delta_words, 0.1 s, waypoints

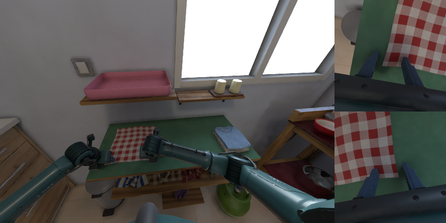R -72 528 354, -8 91 41, 99 4 11, 50. L -304 531 329, -1 90 43, 99 -4 12, 50. Base. Head -8 35. Camera 547, 0 57 82, 100 0 0

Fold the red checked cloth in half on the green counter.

R left 1 down 6 tipaway 0 L down 5 tipaway 0 B500500500 E501499
